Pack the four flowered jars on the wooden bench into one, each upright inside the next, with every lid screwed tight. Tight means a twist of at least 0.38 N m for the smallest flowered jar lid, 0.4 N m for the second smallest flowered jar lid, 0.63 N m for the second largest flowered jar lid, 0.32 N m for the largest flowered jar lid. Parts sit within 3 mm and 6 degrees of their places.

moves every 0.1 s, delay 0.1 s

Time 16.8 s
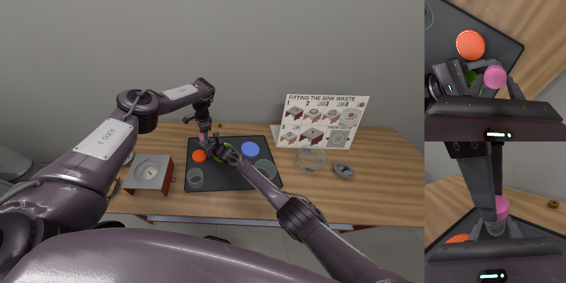C551 R487663380445541573580500561046e559610266 L488651380500600500459500591052e453559317

R501499499 L500498497
hold
L499498498
hold
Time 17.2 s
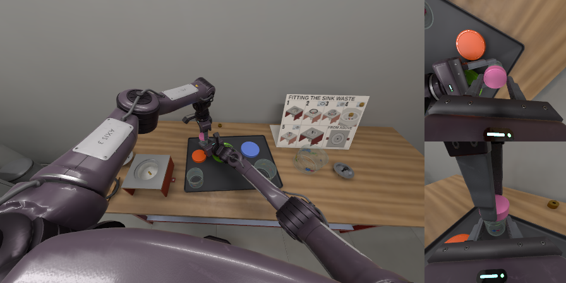C551 R487663381445541573580500561046e559610266 L487651380500600500459500591052e452559317

hold
hold
hold
L500497496
L500498495
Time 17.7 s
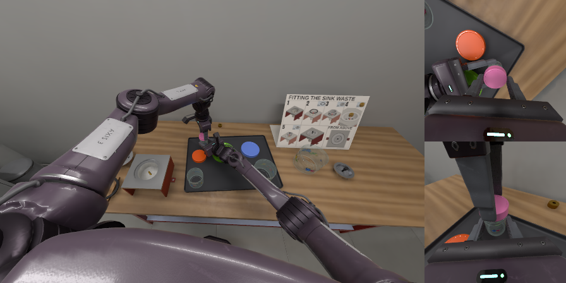C551 R487663380445541573580500561046e559610266 L487651380500600500459500591052e452559317

L500502496
L500505497
L499506497
L499508497
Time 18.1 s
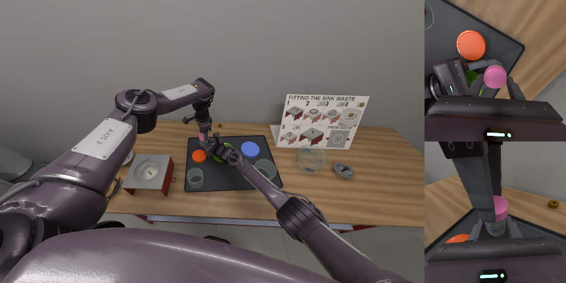C551 R487663381445541573580500561046e559610266 L488651380501600500459500591052e452559318

L500505497
R501499498 L500502497
hold
hold
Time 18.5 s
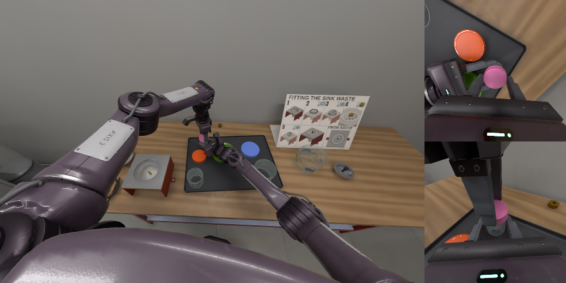C551 R487663380445541573580500561046e559610266 L487654379500600500459500591052e453560317

hold
hold
L500500497500512501500
L500500497500525501500
L500500497499538501500
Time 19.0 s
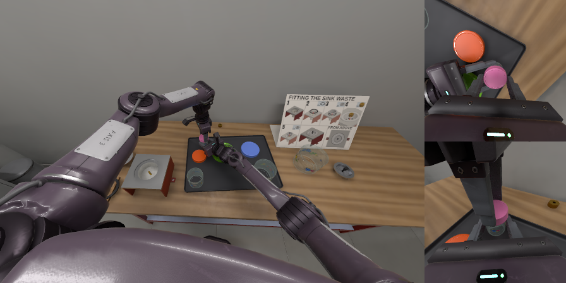C551 R487663380445541572580500560046e559610266 L487654379500600500465500594052e453560317

L500500496499549501500
L500500496500553500500
L500500496500554500500
L500500496500554501500
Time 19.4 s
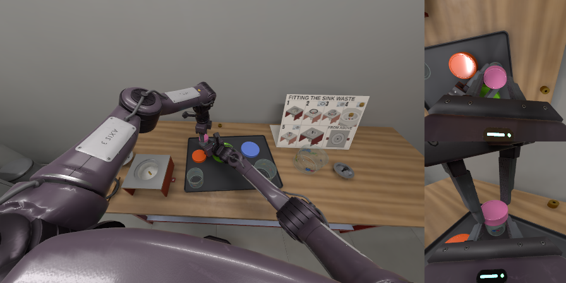C551 R487663380445541573580500560046e559610266 L487654379500600500532500595052e453557317

L500500497500553501500e508500499
L500500497500553500500e505504499
L500500497500553500500e504505499
L500500497500553500500e505504499
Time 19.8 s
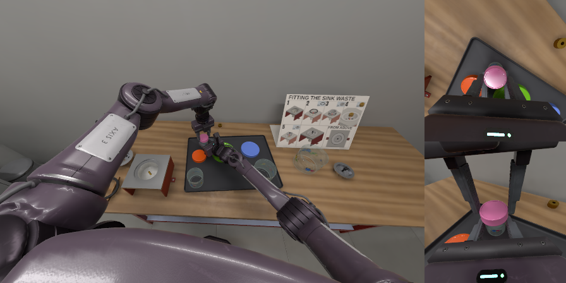C551 R487663380445541573580500560046e559610266 L487654379499600500591501541052e454555318

L500500497500553500500e504503499
L500501497500554499500e503504500
L500501497500553499500e503505500
L500501497499548499500
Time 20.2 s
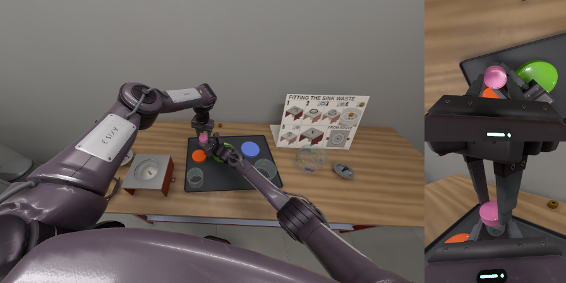C551 R487664380445541573580499560046e559610266 L487655379499600500587501451052e454556317

L500500497499541499500e505504500
L500500497500532499500
L500500497500524499500
L500500497499519499500e505506498
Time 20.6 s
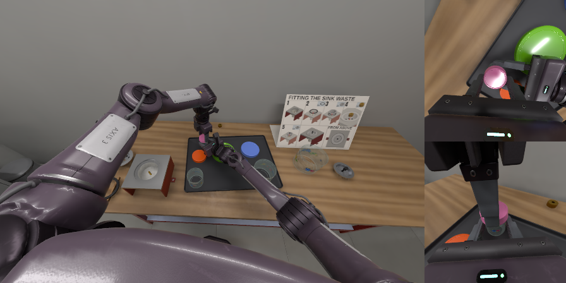C551 R487663380446541573580500559046e559610265 L487654379499600500552501415052e454555318

L500500497499517500500
L500500497500511500500
hold
L500500496
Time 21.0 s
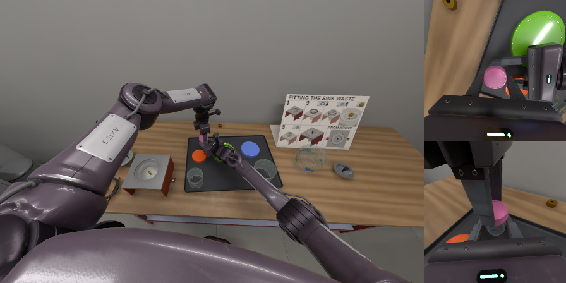C551 R487663380446541574581500559046e559611265 L487654379499600500534500406052e454555318

hold
L500500496499503500500
L500500496499509500500
L500501496499514500500
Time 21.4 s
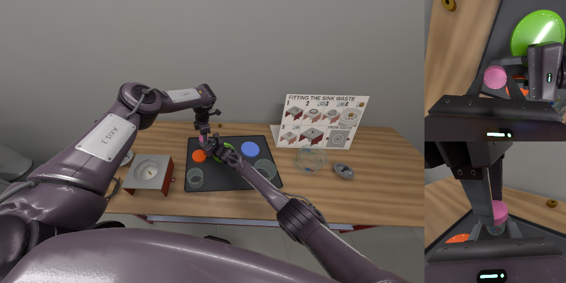C551 R487663380446541574581500559046e559611265 L487654379499600500533500406052e454555318

L500501496499511500500
hold
hold
R500499499500500500500
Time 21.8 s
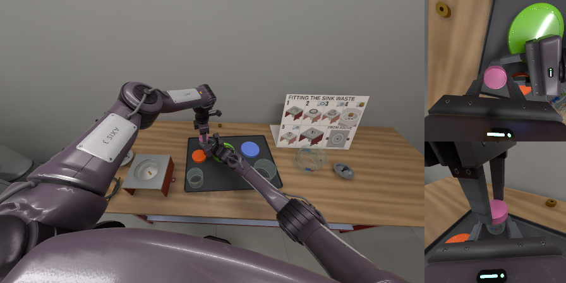C551 R487663380447541574581500558045e559611265 L487654380499600500522501403052e454555318

hold
R500499499
hold
R501499499500500500500
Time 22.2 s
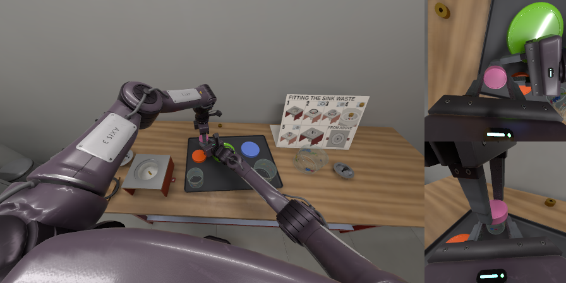C551 R487663380448541575582500557045e559611264 L487654380499600500521500402052e454554317

hold
hold
hold
R500499499500499500531
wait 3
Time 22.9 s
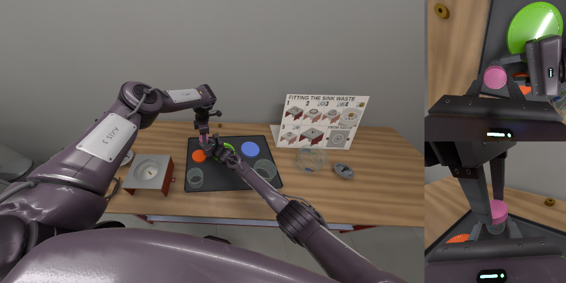C551 R487663380448541575582500557045e559611264 L487654380499600500520500402052e454554317

L500500496
hold
hold
R504495493500497500500 L500493497
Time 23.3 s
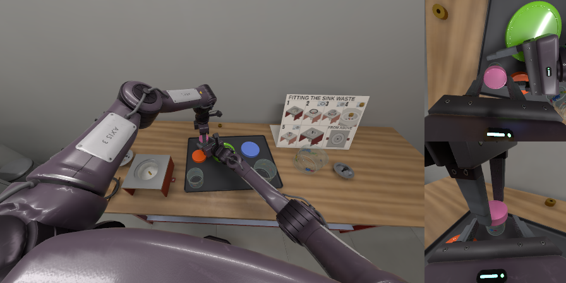C551 R487663380448541575582500557076e559611264 L487654379499600500519500402052e454554317

R510490485500496500526 L500480497e499496499
R516483479500495500500 L500469498
R517475475500493500500 L499467495500498500500
R513469478500492500500 L499472489500492500500
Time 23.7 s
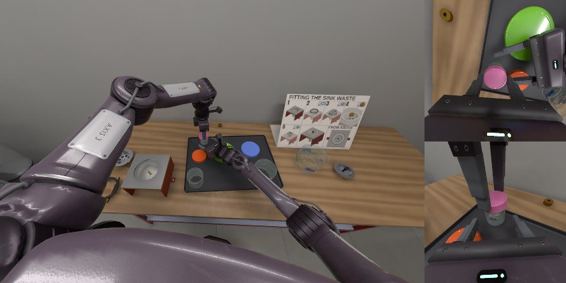C551 R492657373443542571578500563076e572613258 L487645379499600500520500402052e450548317

R506466484499490500500 L497482480500484500500
R502466479499488500500 L496488473500479500500
R502469464500486501500 L495491469500475500500
R504472452501485502500e528495483 L495491467500473500500e474496497
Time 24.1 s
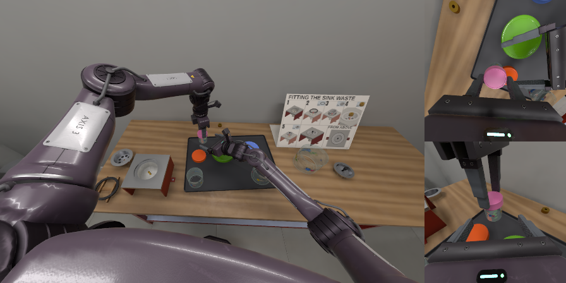C551 R494645366434542562569500572102e581610258 L486638372499600500540500408052e441544317

R507475445501485502500e528496478 L496491466500473499500e477493496
R507480441502486503500 L496491463500473500500e480492495
R507484441502488503500 L496492460499473500500e481492494
R504491444501490503500 L495492456499475500500e480488492
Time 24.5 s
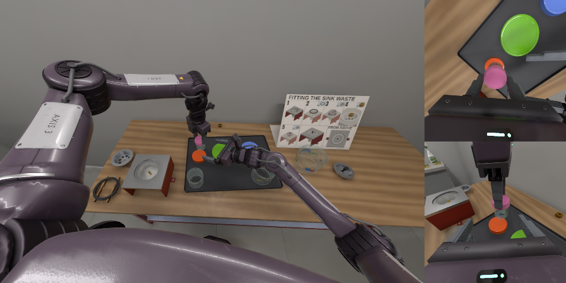C551 R497635343421539548552500585102e595609247 L484635357499600500573501432052e428541315

R500500448501493503500 L493492449499476500500e477487490
R494513456501495502500 L492491446499480500500e478491490
R488526467501496502500 L492491447500486500500e483490490
R484536480501497501500 L494493453500492500500e486490491
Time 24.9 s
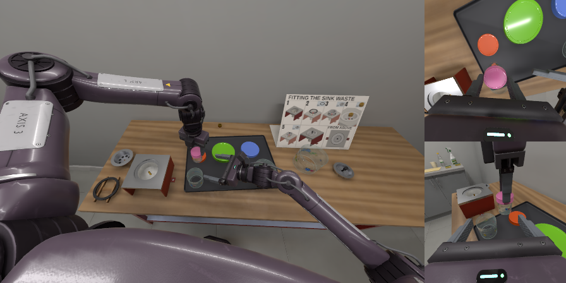C550 R497636321415536539542500591102e602609234 L481631336500600500592500462052e417536311

R483541491501497501500 L495495462499496500500
R485536499 L497499476
R489526502 L499505491
R494514501 L500506498
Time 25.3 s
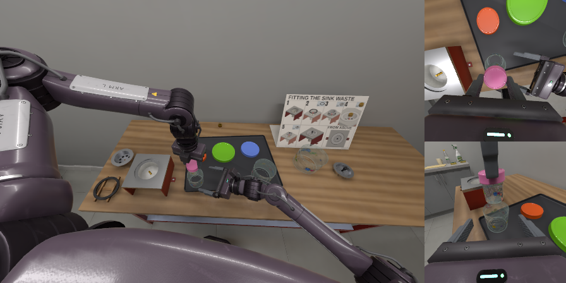C550 R490653316413534536538500592102e596614233 L479629320500600500595500470052e412534308

R498505499 L500503499
hold
hold
hold
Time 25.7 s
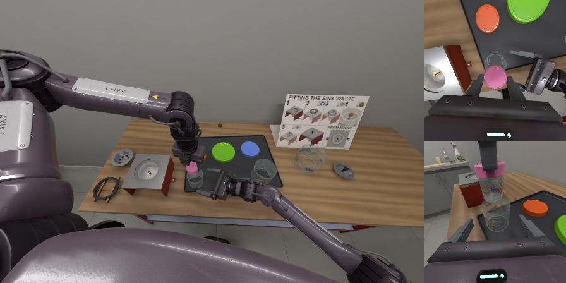C550 R488656316413534536538500592102e595615233 L479631319500600499595500470052e412535308

hold
hold
R500500500 L501500500
R500500500 L501500500
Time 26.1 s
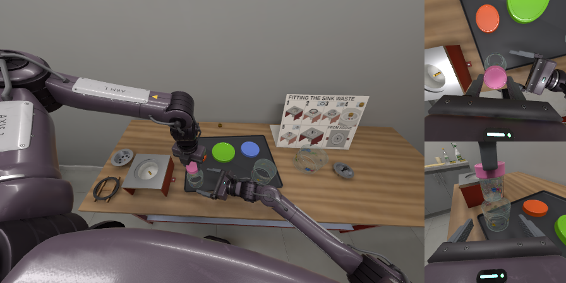C550 R489656316413534536538500592102e595615233 L479631320500600499595500469052e412535308

hold
hold
L500502500
L500507501
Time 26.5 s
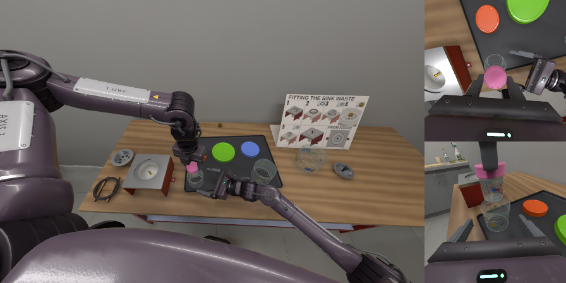C550 R488656316413534536538500592102e595615233 L479631320500600500595500469052e412535308

L501512501
L501516500
L501520499
L500522499
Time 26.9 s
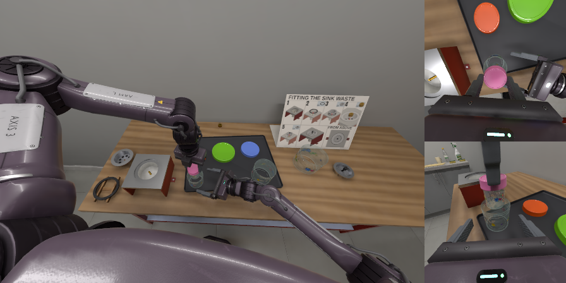C550 R489656316413534536538500592102e595615233 L479638321500600499595500469052e413537309

L500522499
L500520499e505508504
L500515499e504505503
L500510499
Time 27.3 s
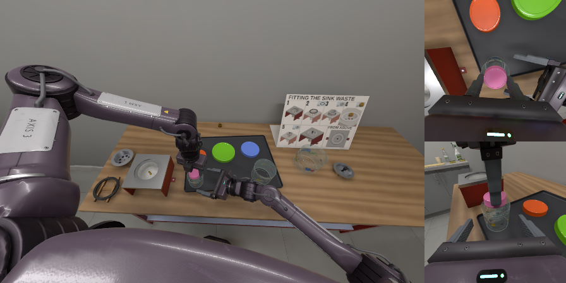C550 R488656316413534536538500592102e595615233 L479647321499600499595500469052e415542311

hold
L500501498
hold
L500499499
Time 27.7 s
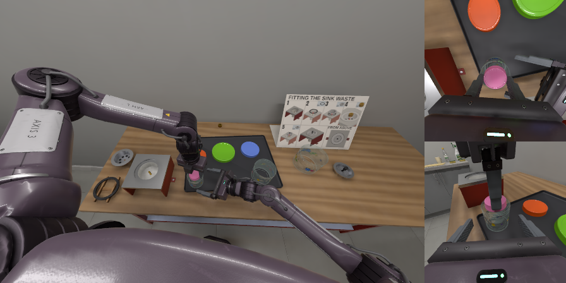C550 R488656316413534536538500592102e595615233 L479649321500600499595500469052e416543312

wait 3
L500501499
L500502498
L499502498
L500502499
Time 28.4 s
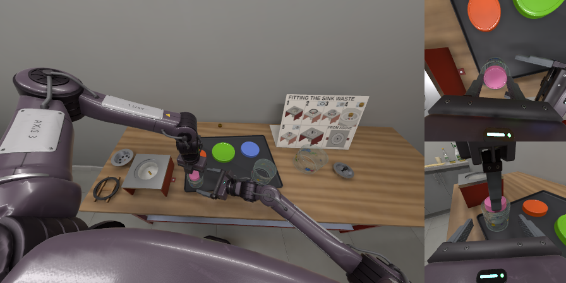C550 R488656316413534536538500592102e595615233 L479650320500600499595500469052e416544312

hold
L500501499500500500514
L500500499500499500509
hold
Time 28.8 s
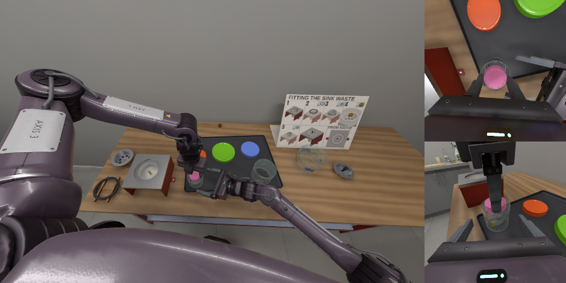C550 R488656316413534536538500592102e595615233 L479651320500600499595500470052e416544312

hold
hold
hold
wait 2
L500488501502498500536
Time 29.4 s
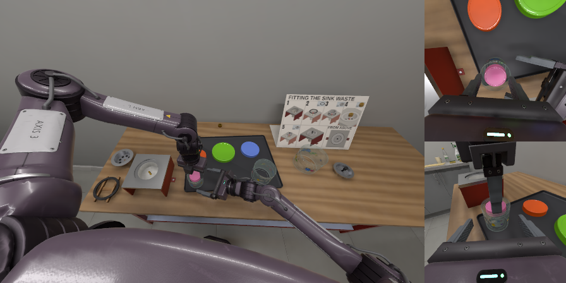C550 R488656316413534536538500592102e595615233 L479651321500600499595500470061e416544312

L500478504503494499500
L501481516505486497500
L502490528507479496500
L503500536507473495500
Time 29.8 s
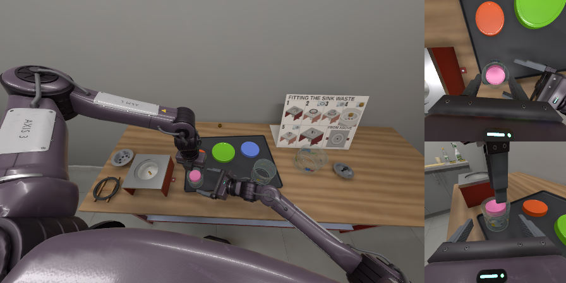C550 R488656316413534536538500592102e595615234 L479644324502600504598499481061e413542310

L503509539506469494500e504509503
L502513538503467495500e508510505
L502515536499466496500e515514508
R501499499 L502517533494467498500e524515511
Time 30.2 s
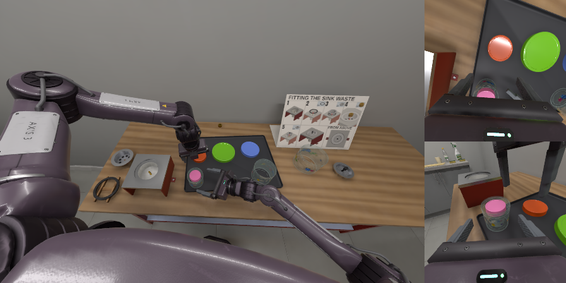C550 R489656316413534536538500592102e595615233 L481648343505599513594491533097e416547312

L501519531491470500500e530518512
L501521525492475501500e531519509
L501521516493482501500
L500516507497490501500
